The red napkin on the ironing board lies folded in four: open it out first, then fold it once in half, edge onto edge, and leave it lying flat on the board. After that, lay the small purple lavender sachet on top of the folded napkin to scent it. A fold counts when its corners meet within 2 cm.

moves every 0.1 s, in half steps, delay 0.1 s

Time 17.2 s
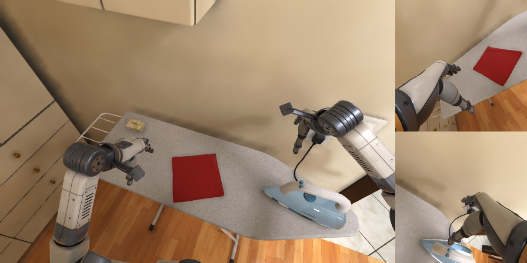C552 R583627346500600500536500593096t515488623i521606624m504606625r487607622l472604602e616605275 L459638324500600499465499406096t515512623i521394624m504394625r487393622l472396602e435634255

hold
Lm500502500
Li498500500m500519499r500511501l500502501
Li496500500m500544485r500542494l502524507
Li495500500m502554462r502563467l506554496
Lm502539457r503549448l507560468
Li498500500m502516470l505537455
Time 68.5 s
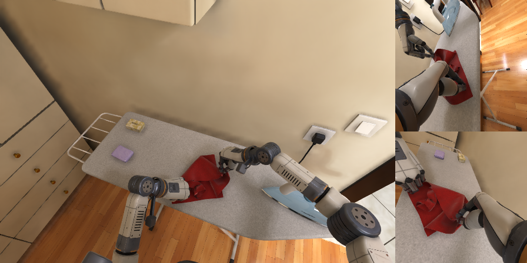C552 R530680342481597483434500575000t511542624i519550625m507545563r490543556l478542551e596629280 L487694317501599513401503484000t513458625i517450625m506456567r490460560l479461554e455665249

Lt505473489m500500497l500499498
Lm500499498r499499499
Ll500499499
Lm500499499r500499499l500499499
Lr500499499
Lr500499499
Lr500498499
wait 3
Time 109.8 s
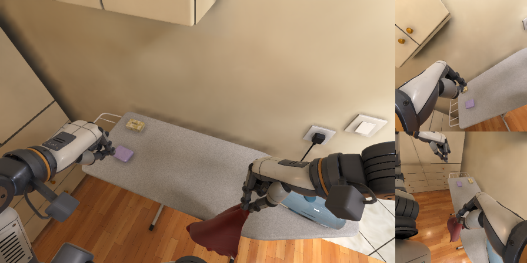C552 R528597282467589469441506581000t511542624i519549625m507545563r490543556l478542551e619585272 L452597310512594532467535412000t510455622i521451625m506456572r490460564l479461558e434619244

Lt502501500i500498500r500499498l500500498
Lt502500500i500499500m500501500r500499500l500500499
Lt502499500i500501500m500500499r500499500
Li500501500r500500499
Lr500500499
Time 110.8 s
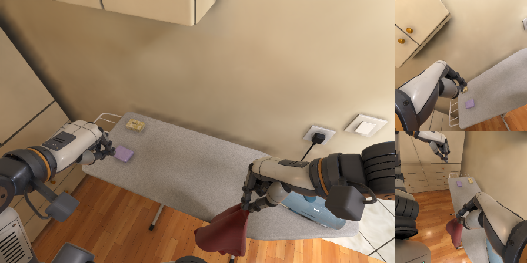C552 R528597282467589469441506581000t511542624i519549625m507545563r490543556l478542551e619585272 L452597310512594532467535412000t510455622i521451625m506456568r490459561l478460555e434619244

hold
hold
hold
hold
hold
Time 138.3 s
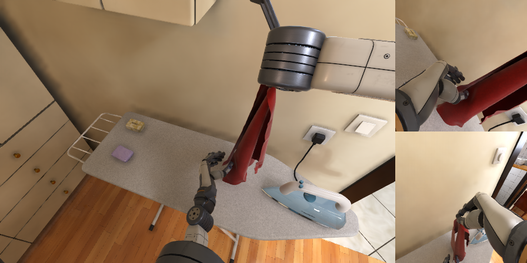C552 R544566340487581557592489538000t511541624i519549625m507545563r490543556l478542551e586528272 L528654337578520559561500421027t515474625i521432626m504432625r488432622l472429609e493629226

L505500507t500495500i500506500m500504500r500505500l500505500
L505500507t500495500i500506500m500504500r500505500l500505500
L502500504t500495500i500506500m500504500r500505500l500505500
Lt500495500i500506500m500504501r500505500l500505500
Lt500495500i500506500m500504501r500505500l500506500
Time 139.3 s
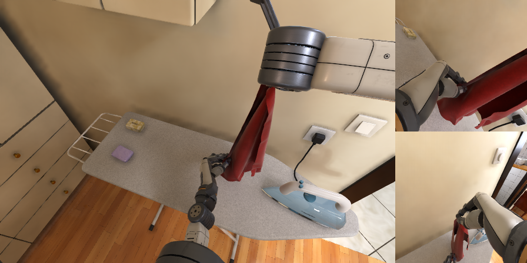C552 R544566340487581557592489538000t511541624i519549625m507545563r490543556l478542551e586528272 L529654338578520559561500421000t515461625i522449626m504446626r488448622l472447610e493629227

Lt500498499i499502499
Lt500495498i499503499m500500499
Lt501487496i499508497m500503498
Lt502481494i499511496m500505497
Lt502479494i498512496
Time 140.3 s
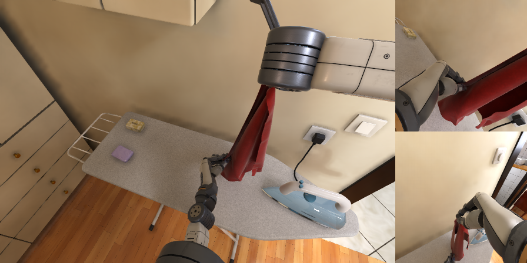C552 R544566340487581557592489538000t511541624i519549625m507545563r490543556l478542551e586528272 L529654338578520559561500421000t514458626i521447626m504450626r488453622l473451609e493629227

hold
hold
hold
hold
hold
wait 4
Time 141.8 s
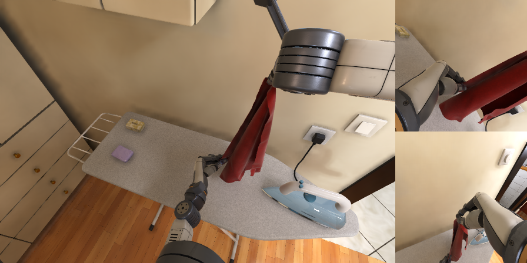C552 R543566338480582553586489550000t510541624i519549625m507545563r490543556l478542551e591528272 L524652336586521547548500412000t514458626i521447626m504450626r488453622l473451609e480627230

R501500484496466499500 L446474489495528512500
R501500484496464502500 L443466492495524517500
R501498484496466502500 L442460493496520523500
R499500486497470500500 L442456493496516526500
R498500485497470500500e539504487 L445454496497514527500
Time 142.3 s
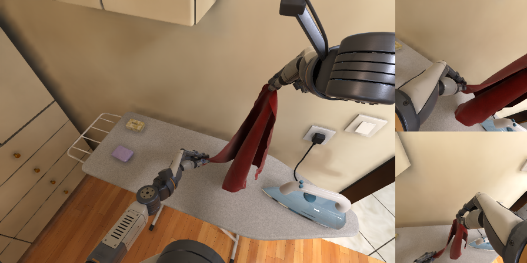C552 R543566334465584541566491575000t510542624i519549625m507545563r490543556l478542551e605529269 L508644333590536525526501404000t514458626i521447626m504450626r488453622l473451609e450610238

R496500480497466500500 L446452497499512526500
R497500476496464499500 L452454497500510524500e460416512
R497500473496462499500 L453452498501510525500e470424503
R496502472496464499500 L457452499503508527500e487452488
R493502472497466500500 L459450501504508525500e500488473
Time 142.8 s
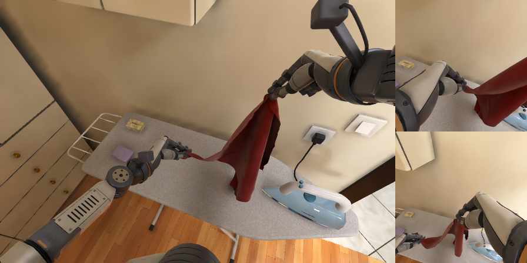C552 R542566327455586525538493592000t510542624i519549625m507545563r490543556l478542551e616532266 L493632332580558516515506401000t514458626i521447626m504450626r488453622l473451609e435585242

R496502480497478500500 L453446501504506528500e505506467
R498500490497488500500 L446440500506506532500e505506470
R498500496 L443438500508506534500e506508478
R498502493499492499500 L448440501508506534500e506516487
R496504480499480499500 L455446500507506531500e507522495
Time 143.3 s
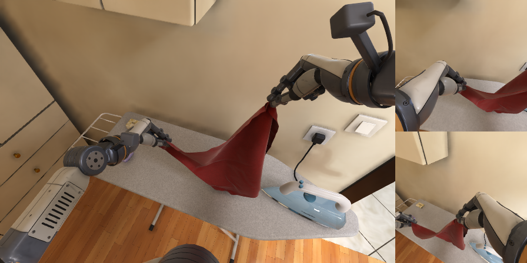C552 R540567323452586516523495597000t510542624i519549625m507545563r490543556l478542551e621535265 L478616331561578515506514401000t514458626i521447626m504450626r488453622l473451609e436584235

R493506469497470500500 L460450497509506526500e509526502
R489512461496466499500 L461452492508506524500e510530507
R486516458496464496500 L461452489508506524500e510532509
R485520454496462496500 L461452487510508522500e512532514
R485522454496464496500 L461454484511510521500e511528515
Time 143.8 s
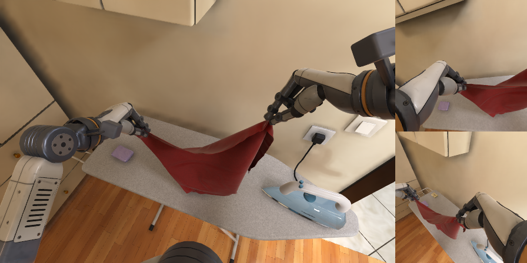C552 R538570312452587499493498600000t509542624i519549625m507545563r490543556l478542551e625539264 L466603329541589519497522402000t514458626i521447626m504450626r488453622l473451609e438591236

R485524454497466497500 L461452478513510522500e506514508
R486526455497470497500 L462450474514510523500
R483530450497468495500 L462454471515512522500
R480534444497466495500 L463460469514512520500
R477536439496468496500 L464470465512512519500
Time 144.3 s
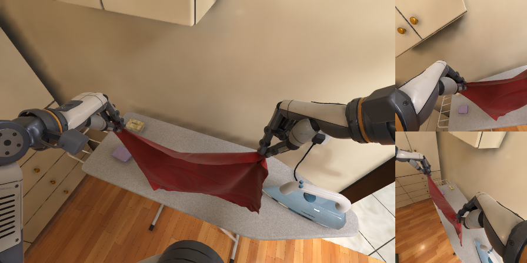C552 R534577298459589481462501592000t509543624i519549625m507545563r490543556l478542551e628545264 L455590323524593527481532407000t514457626i521447627m504450626r488453622l473451609e440595237

R477536439496472496500 L468482461509510516500
R480530447497478495500 L474492460508508512500
R483526456498484496500e489498506 L481500464508506509500
R487520464497490497500 L487504472505506507500
R491512474499494499500 L490502481502504504500
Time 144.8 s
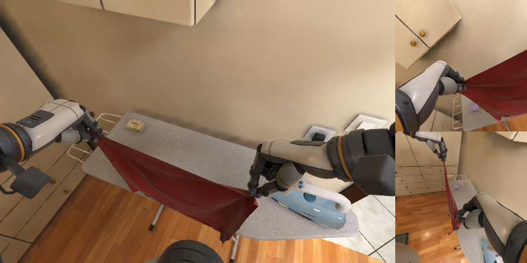C552 R528586283467590471443506582000t509543624i519549625m507545563r490543556l478542551e626548267 L447587313514593534469537412000t514457626i521447627m504450626r488453622l473451609e442598232

R495508488 L495502490
hold
R500500500 L500500500
hold
hold
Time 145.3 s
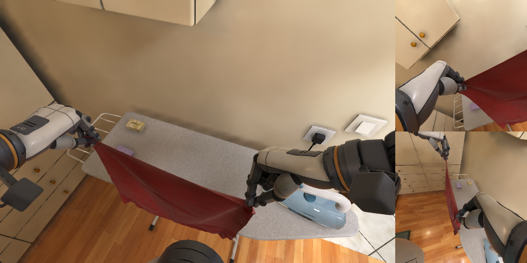C552 R527587281468590470441506581000t509543624i519549625m507545563r490543556l478542551e625548268 L446587311514593534468537413000t514457626i521447627m504450626r488453622l473451609e443599231

hold
hold
hold
hold
hold
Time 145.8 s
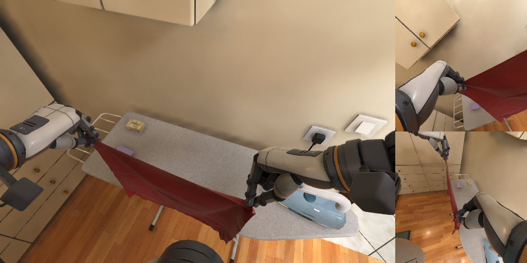C552 R527587281468590470441506581000t509543624i519549625m507545563r490543556l478542551e625548268 L446587311514593534468537413000t514457626i521447627m504450626r488453622l473451609e443599231

hold
hold
hold
hold
hold
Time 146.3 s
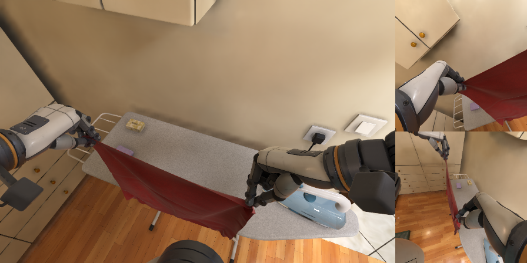C552 R527587281468590470441506581000t509543624i519549625m507545563r490543556l478542551e625548268 L446587311514593534468537413000t514457626i521447627m504450626r488453622l473451609e443599231

hold
hold
hold
hold
hold
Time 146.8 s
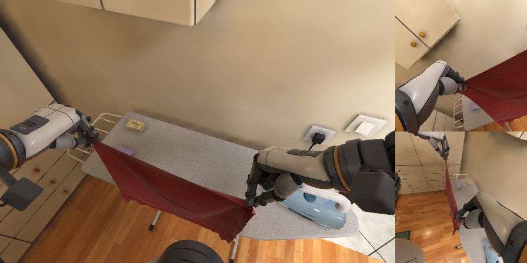C552 R527587281468590470441506581000t509543624i519549625m507545563r490543556l478542551e625548268 L446587311514593534468537413000t514457626i521447627m504450626r488453622l473451609e443599231

hold
hold
hold
hold
hold
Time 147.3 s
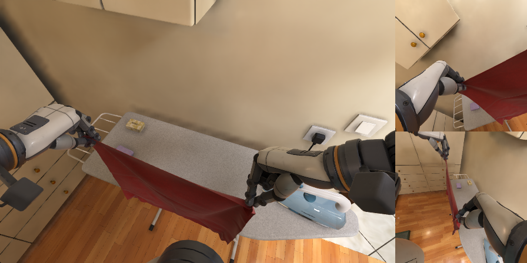C552 R527587281468590470441506581000t509543624i519549625m507545563r490543556l478542551e625548268 L446587311514593534468537413000t514457626i521447627m504450626r488453622l473451609e443599231

hold
hold
hold
hold
hold
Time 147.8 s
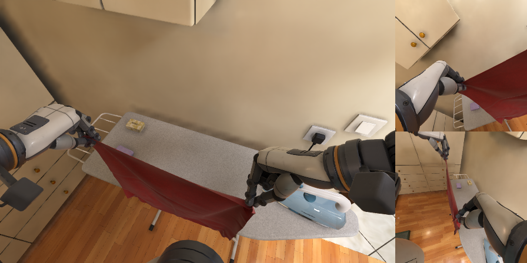C552 R527587281468590470441506581000t509543624i519549625m507545563r490543556l478542551e625548268 L446587311514593534468537413000t514457626i521447627m504450626r488453622l473451609e443599231

hold
hold
hold
hold
hold
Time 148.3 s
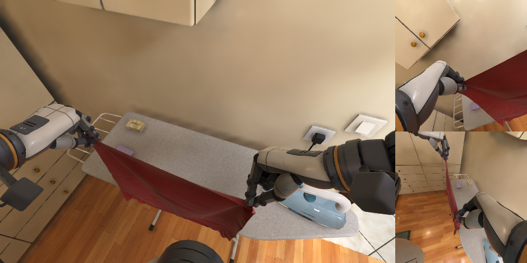C552 R527587281468590470441506581000t509543624i519549625m507545563r490543556l478542551e625548268 L446587311514593534468537413000t514457626i521447627m504450626r488453622l473451609e443599231

hold
R500532500501500499500 L501530501
R500564503501502499500 L503564503499500501500
R500580503503504500500 L504580504
R500584506504504498500 L504584504499500501500e534530474
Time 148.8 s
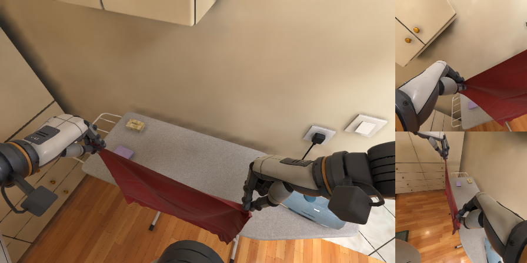C552 R527596281468590471442506582000t509543624i519549625m507545563r490543556l478542551e625552269 L447596311513593534468536413000t514457626i521447627m504450626r488453622l473451609e446602229

R500590506504504498500 L505588507
R503586511506504500500 L506586511497500500500
R510580528508504497500 L514580529497498500500
R517568547510506495500 L520568547499496501500
R523556561511506494500e499524499 L523554561
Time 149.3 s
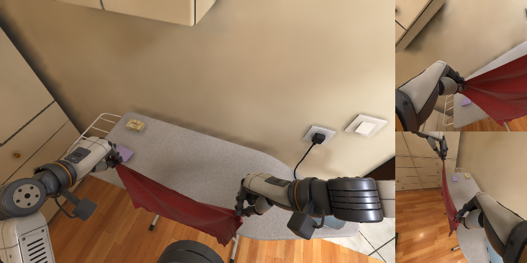C552 R529619286469592477445503584000t509543624i519549625m507545563r490543556l478542551e625566270 L450619316513594532468534412000t514457626i521447627m504450626r488453622l473451609e455611225

R526548569512506492500e501516499 L526546569500494500500
R528544571512506492500e497516500 L529542572500492500500
R526544569512506492500e495512503 L528542571501492501500
R527542572512506492500e490516505 L528540574503494500500
R528536574514506491500e490516505 L528536576503494500500
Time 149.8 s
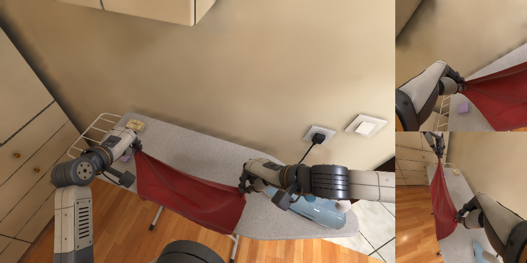C552 R536633305475596489450497587000t509543624i519549625m507545563r490543556l478542551e624571271 L457633335510594532473533410000t514457626i521447627m504450626r488453622l473451609e455615236

R530530578515506489500e489510506 L528530579506494500500
R530526578516506491500e485512508 L528522579507494498500
R530522578519506490500e485512508 L530518581507494498500e525516565
R530518578521506489500 L530516581507494498500
R528516579521506489500 L530516581507494498500
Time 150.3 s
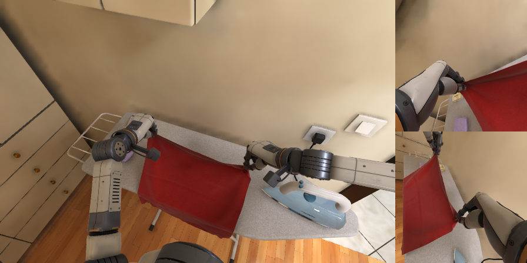C552 R544641327484599505454488588000t509543624i519549625m507545563r490543556l478542551e621574273 L465641357510593536477537410000t514457626i521447627m504450626r488453622l473451609e459619252

R528516579521504489500 L529514582508492497500
R528514579521504489500 L529512582511492497500
R530512575521504489500 L530510578513492498500
R526508567522504490500e476516508 L526506569510492498500
R523506558519502493500e478516507 L522504560510492498500
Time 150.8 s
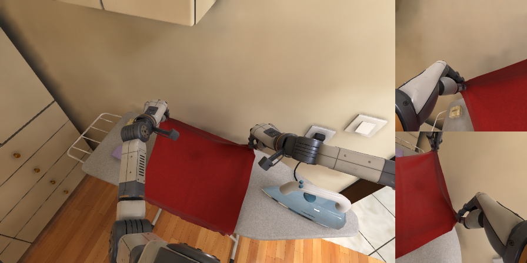C552 R553645350495597524455477586000t509543624i519549625m507545563r490543556l478542551e614579275 L474645379509589544483545412000t514457626i521447627m504450626r488453622l473451609e468621270

R517506547514502494500 L517504547510494498500
R513504536511502494500 L513504536507496498500
R507502519 L508502521
R502500507503500500500 L502500507
hold
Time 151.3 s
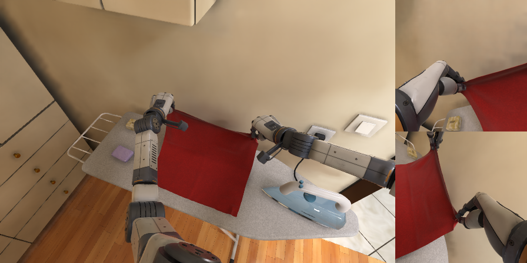C552 R556646360499594533455470584000t509543624i519549625m507545563r490543556l478542551e609582276 L477646389508587549487550414000t514457626i521447627m504450626r488453622l473451609e474619279

hold
hold
hold
hold
hold
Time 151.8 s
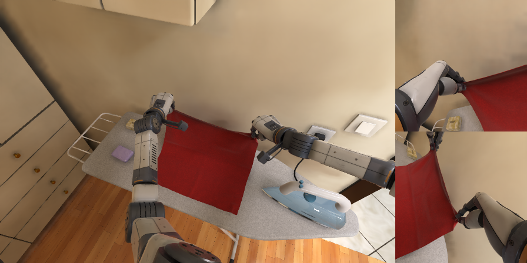C552 R556646360499594533455470584000t509543624i519549625m507545563r490543556l478542551e609582276 L477646389508587549487550414000t514457626i521447627m504450626r488453622l473451609e474619279

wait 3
R490510478493502502500 L490510481500504500500
R481522456486502506500 L481522459497508500500
R476528443483500507500 L476528446496510502500e471508455
R474532439481500507500 L474532442496510502500
R475536440481502507500 L474538442497510500500
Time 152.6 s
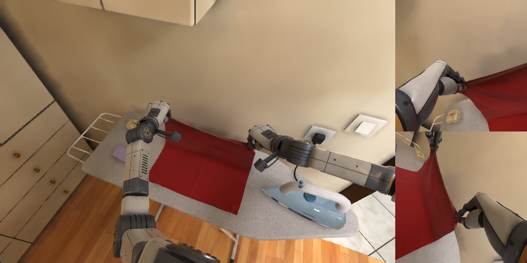C552 R552651350496597524457477587000t509543624i519549625m507545563r490543556l478542551e611584275 L473650380510588547482548414000t514457626i521447627m504450626r488453622l473451609e469620273

R476538443483502507500e503514494 L474540445497510500500
R476540443483502507500 L474544448497508500500
R477544445483502507500 L474546448500508500500
R479546446485502505500 L477546450500506500500
R479548449486502506500 L479546452500506500500
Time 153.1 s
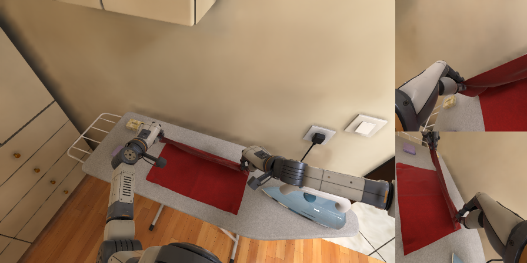C552 R545662333490599508460488591000t509543624i519549625m507545563r490543556l478542551e612589273 L466662364514588545475547416000t514457626i521447627m504450626r488453622l473451609e464621260

R480550450486502506500 L479550452499506501500
R480552450488502505500 L479556452499504501500
R480554453489502506500 L481556456500504500500
R484554458492502506500e489534482 L482556460500504500500
R487550464493502505500e489530485 L484552467499504501500
